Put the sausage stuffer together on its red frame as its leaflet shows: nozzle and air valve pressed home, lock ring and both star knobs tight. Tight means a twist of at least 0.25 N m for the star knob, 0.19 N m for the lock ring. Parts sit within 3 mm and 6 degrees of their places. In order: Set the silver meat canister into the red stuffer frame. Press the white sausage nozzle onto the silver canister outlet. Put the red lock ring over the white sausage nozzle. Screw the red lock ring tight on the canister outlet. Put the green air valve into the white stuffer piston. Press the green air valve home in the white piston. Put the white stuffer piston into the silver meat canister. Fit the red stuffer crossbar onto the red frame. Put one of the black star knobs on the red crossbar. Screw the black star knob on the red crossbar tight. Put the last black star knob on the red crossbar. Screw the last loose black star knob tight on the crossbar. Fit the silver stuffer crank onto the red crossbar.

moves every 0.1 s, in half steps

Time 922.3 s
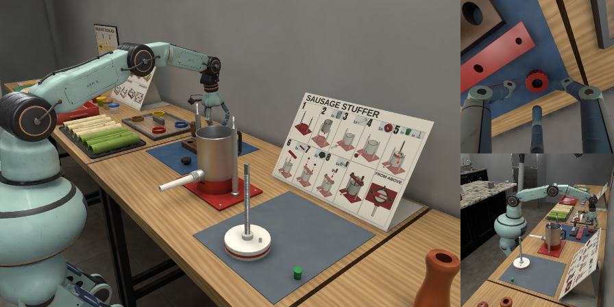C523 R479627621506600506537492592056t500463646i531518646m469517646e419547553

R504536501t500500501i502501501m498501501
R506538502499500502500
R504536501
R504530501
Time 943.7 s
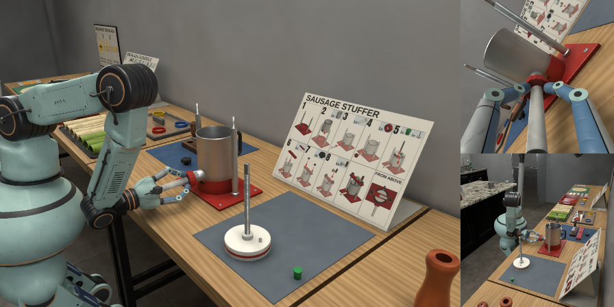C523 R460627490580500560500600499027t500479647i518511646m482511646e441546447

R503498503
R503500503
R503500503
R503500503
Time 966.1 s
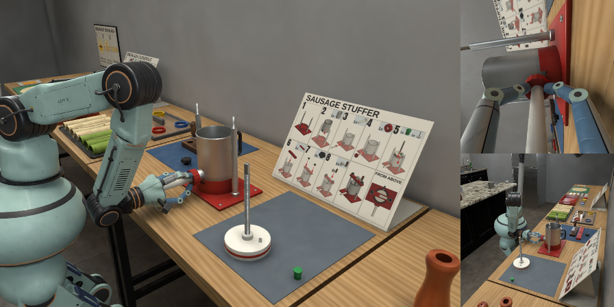C523 R462627492579500561463579549027t500478647i518511646m482511646e443546452

hold
hold
R500498500m496500501
R497496497495500496500i502501501
R497498497467500478500
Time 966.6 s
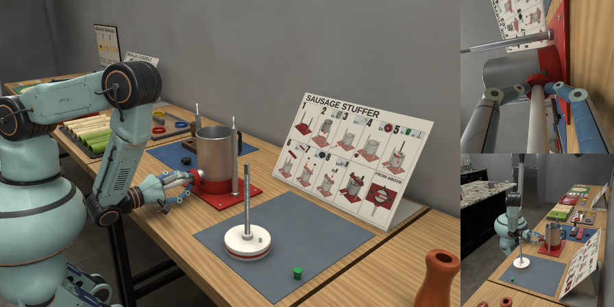C523 R462627492579500561462578550029t500478647i519512647m479511647e442545451

R498500499438500455500i501499500m501500500
R500500500425498443500i500499499m503500499
R500500500423498443500
R501500498423500443500
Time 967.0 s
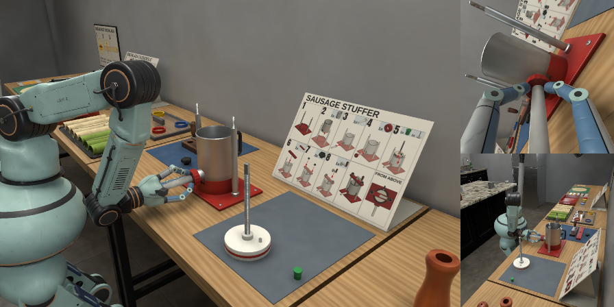C523 R462627492579500561492599510029t500478647i519511647m480511647e442545451

R500500500425500443500
R500500500423500443500
R500500500423500443500
R500500500423500443500
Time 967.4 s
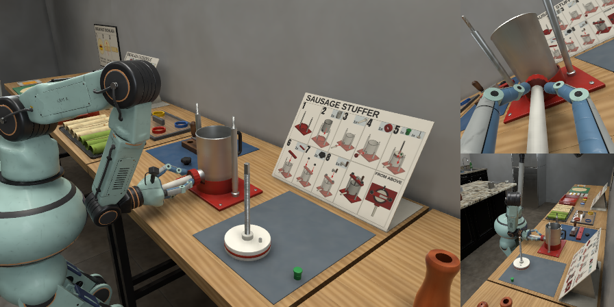C523 R462627492579501561538578450028t500478647i519511646m481511646e442545451

R498500501423500443500
R499500502423498441500
R500500500423498443500
R500500500423500443500
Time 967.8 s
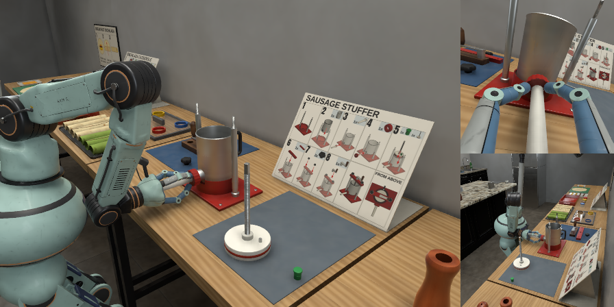C523 R462627492579500561560517422028t500478647i519511646m481511646e442545451

R500500500423500443500
R500500500423500443500
R500500500423500443500
R500500500423500443500
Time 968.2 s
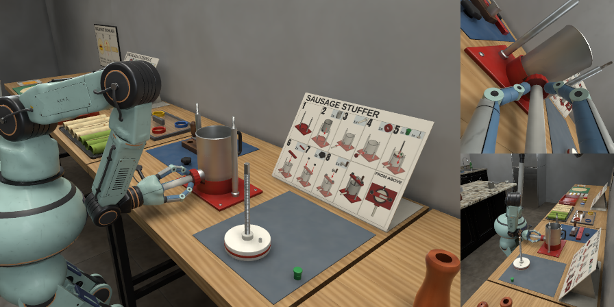C523 R462627492579500561552447433028t500478647i519511646m481511646e442545451

R500500500428500446500
R500500500453500466500
hold
hold
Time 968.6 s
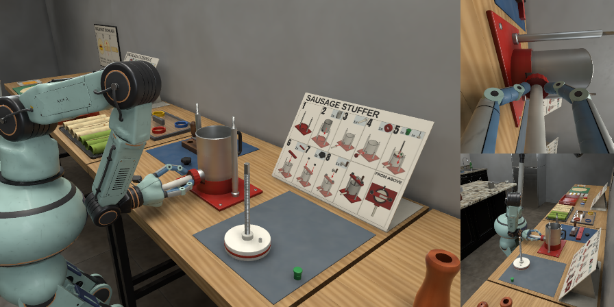C523 R462627492580500561533416457028t500478647i519511646m481511646e442545451

hold
R505500504
R514500508
R516500511
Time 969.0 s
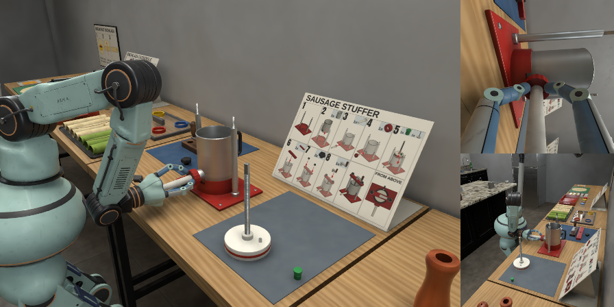C523 R462627493579500561534416457028t500478646i519511646m481511646e443545452

R516500511
R512500508
R510500507t500504499i496497499m505497499
R510500507507500504500t500507497i491495496m509494496
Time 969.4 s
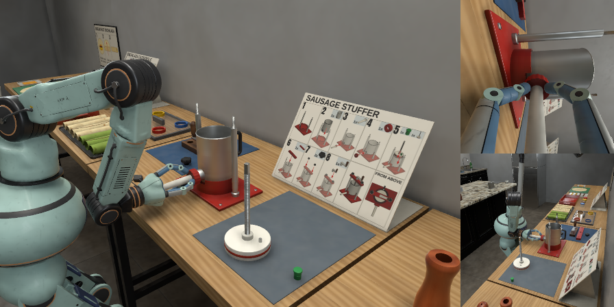C523 R462627493579501561534416457028t500478646i519511646m481511646e443545453

R510500507521500514500t500510496i488493494m513493494
R509500505531500521500i491495495m510494495
R509500505537500525500t500503499i493497497m506496497
R509500507536500527500t500497502i500502501m499499501
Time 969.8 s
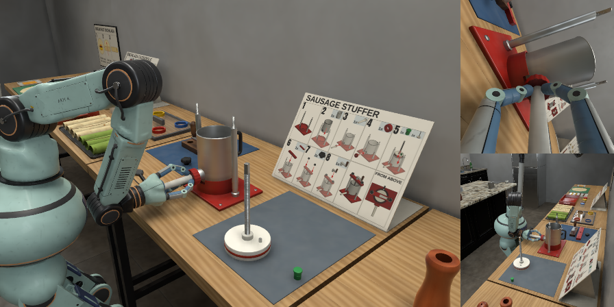C523 R463627493579500561546435440017t500484644i516506644m487510644e443545453

R509500507536500527500i499504501m497499501
R509500507537500525500m497498501
R509500507537500525500t500497502i499505501m496498501
R509500507536500527500t500496502i500504501
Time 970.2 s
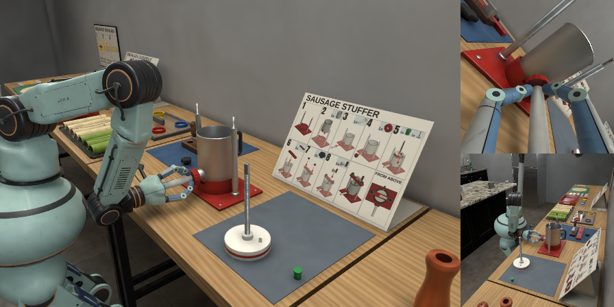C523 R463627493580500561556463426019t500483644i516509645m485510645e443545453

R510500507536500527500i501502501m496499501
R510500507536500527500i502502501
R509500507536500527500t500496502m497501502
R509500507537500525500
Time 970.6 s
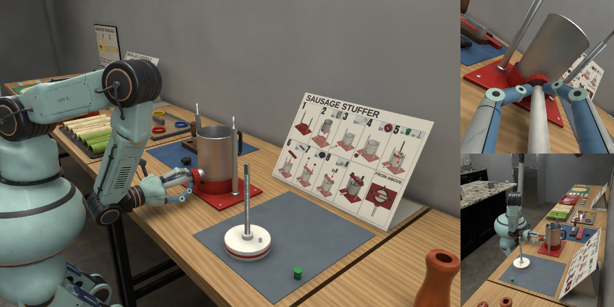C523 R463627493579500561560491421021t500483645i517508645m484510645e443545453

R510500507537500525500i500502501m498500501
R510500507536500527500t500497501
R509500507536500527500i501501501m497499501
R509500507537500525500
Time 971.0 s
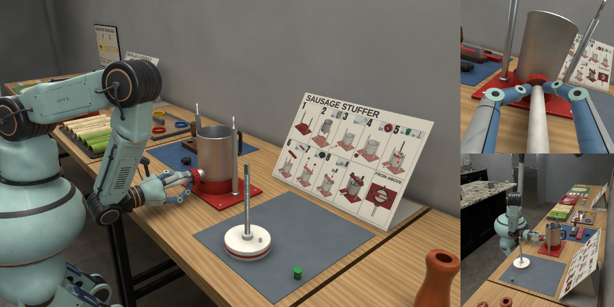C523 R463627493580500561558527423022t500482645i518507645m485512645e443545453

R510500507537500525500t500498501i499502501m498498501
R510500507536500527500t500500501i497502500m500496500
R508500508536500527500t500501500i496501499m501495500
R508500508531500523500
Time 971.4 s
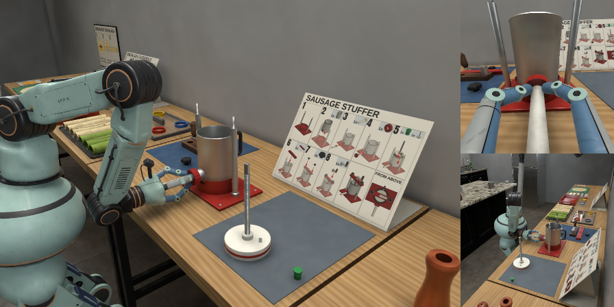C523 R462627493580500561550556434019t500483645i517507645m486511645e443545453

R509500507522500517500t500497501i501503501m497500501
R509500507516500511500m495500502
R510500507514500510500t500497502m495499502
R510500507514500510500
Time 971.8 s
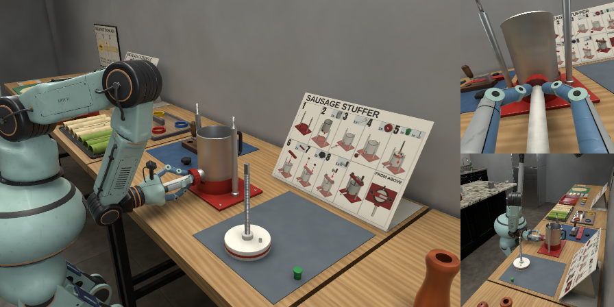C523 R462627493579500561545567441020t500482645i517507645m486511645e443545453

R509500507512500508500
R509500507518500511500
R510500507528500520500
R510500507529500523500m496498501
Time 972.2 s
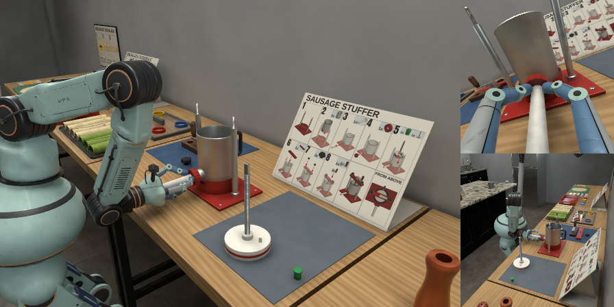C523 R462627493579500561537580452021t500482645i518507645m487512645e443545453

R509500507520500516500
R509500505516500511500
R511500505514502510500
R510500507512502510500
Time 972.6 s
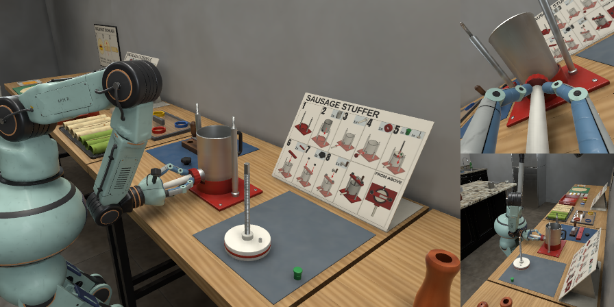C523 R462627493580500560530587461021t500482645i518508645m485511645e443545453

R510502507512500510500
R509502505517500513500
R511500505528500520500
R511500505535500524500
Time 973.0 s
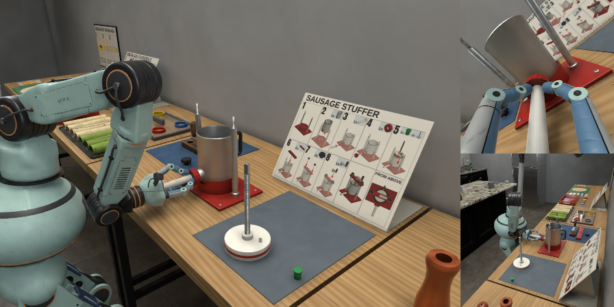C523 R462627493579500561519595476021t500482645i518507645m485511645e443545453

R511500505534500526500
R509500507536500527500
R509500507536502527500
R510502507531500523500
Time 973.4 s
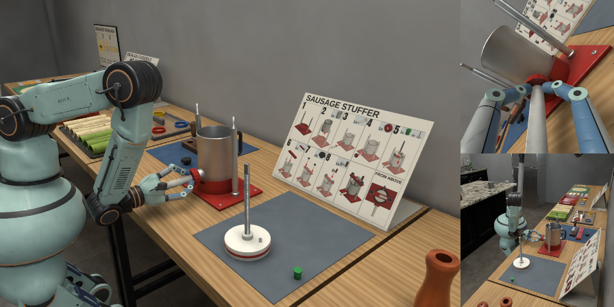C523 R462627493580500560502600498022t500482645i518507645m485512645e443545453

R511502505522500517500
R511502505515500513500
R509500507512500510500
R510500507512500510500
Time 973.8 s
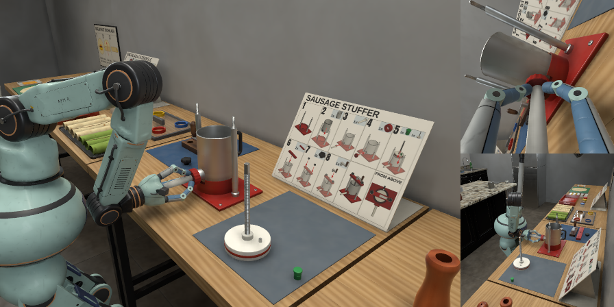C523 R462627493580499560492599511022t500482645i518507645m485511645e443545453

R511502505512500510500
R509502505517500515500
R509500507527500522500
R510500507529500523500
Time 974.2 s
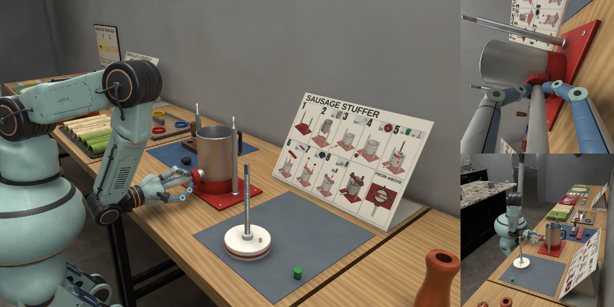C523 R462627493580500560482596523022t500482645i519507645m484511645e443545453

R511502505520500516500
R511502505514500510500
R510500507512500510500
R509500507512500510500
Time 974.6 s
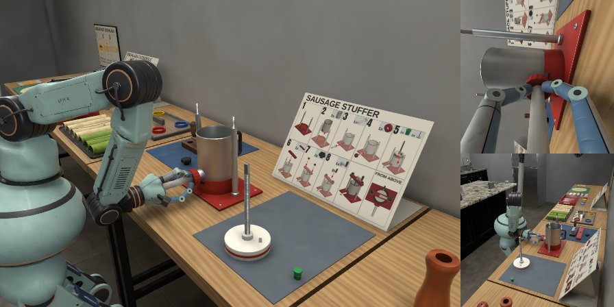C523 R462627493580500560474590535022t500482645i519506645m484512645e443545453

R509502507512500510500
R510502507514500510500
R510500507514500510500
R510500507511500512500
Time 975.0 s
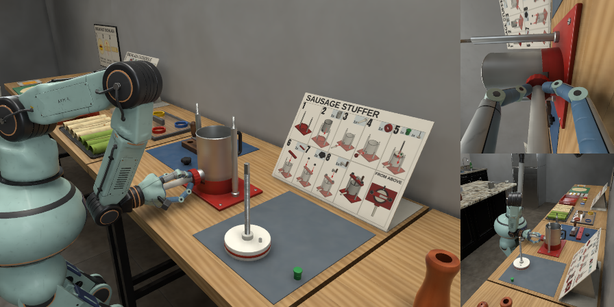C523 R462627493580500560467584544022t500482645i519507645m485511645e443546453

R509502507511500512500
R509502505512500510500
R511502505512498510500
R510500507510500507500
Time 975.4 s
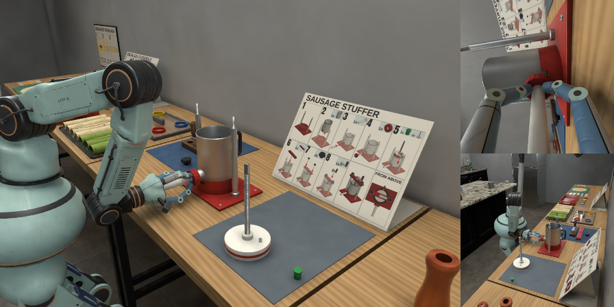C523 R462627493580500560462578550022t500483645i519507645m484511645e443545453

R510500507505500505500
hold
hold
hold
R507502504
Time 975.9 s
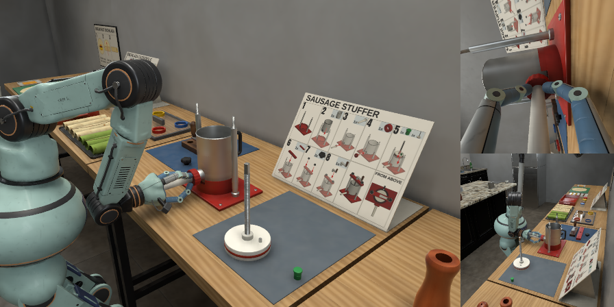C523 R462627493580500560461577551022t500482645i518508645m484511645e443545453

R504500501m498499501
R499500496498498501500t500493502i504505502m494501502
R496498493496498501500t500484502i511508502m487506502
R495496495487496502500t500480501i515509501m484509501
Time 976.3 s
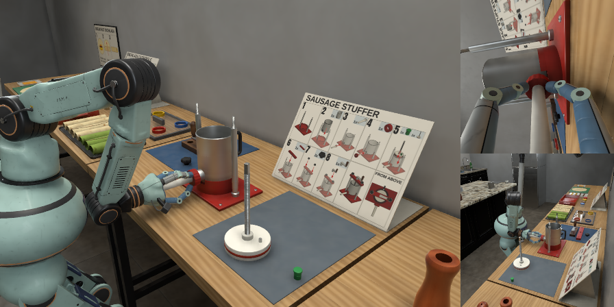C523 R462627492579502561460578548039t500472647i524514647m477514647e442544451

R497496497480492505500i513508500m486508500
R501496498476490506500t500492499
R504496499474490505500
R503496503474490505500
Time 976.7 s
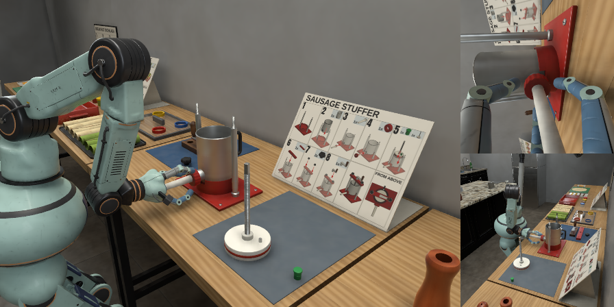C523 R462626492575516565455584530063t500461647i534520647m466520647e437533452

R503494505474490505500
R503494503472490504500
R504494501472490504500
R504494499474490505500
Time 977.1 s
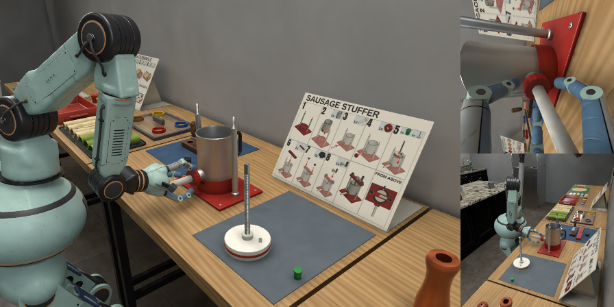C523 R463625492569532565451587509063t500461646i534520647m466520647e432521457

R504496501474490505500
R504496501474490505500
R505494504474492505500
R507494504478492504500
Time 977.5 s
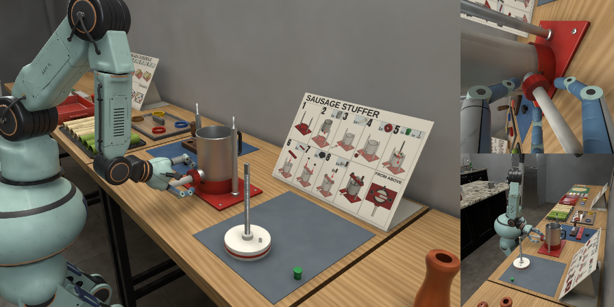C523 R463625493563546562449585489063t500461646i534520647m466520647e426511463

R509496507482494503500
R512498510
R515500513
R514502510
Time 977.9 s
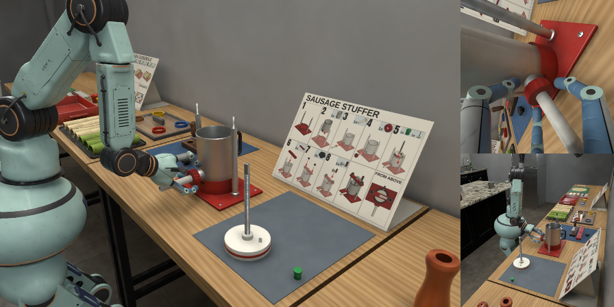C523 R466625495562550560448584483063t500461646i534520647m466520647e424507468

R508502508
hold
hold
R499498498
R496498493t500505501i495497500m505497500
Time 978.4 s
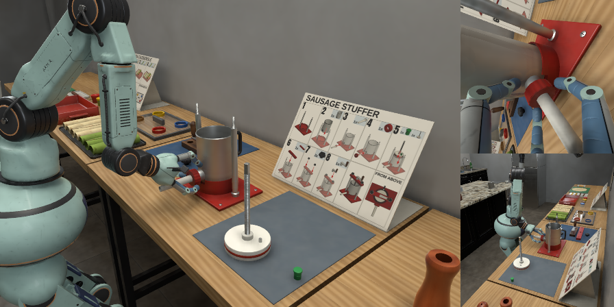C523 R466625495562550560448584484063t500461646i534520647m466520647e425507469

R495498495t500511500i489494500m510494500
R497500497t500512500i489494500m510494500
Rt500505500i493496500m504497500
Rt500502499i493496497m507496497
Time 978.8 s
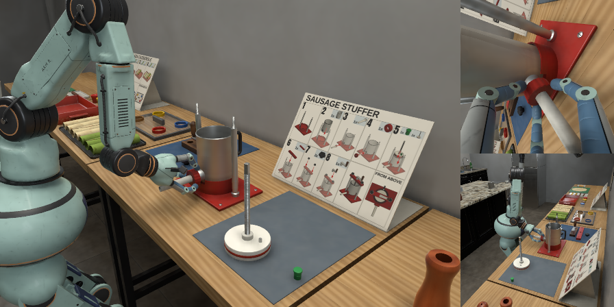C523 R466625494562550560448584484049t500471647i529517648m470517648e424507468

Rt500509495i483490492m518491492
Rt500518492i474485486m527485487
Rt500517492i473485486m527486487
Rt500514494i476486488m524488489
Rt500514495i479487490m521488491
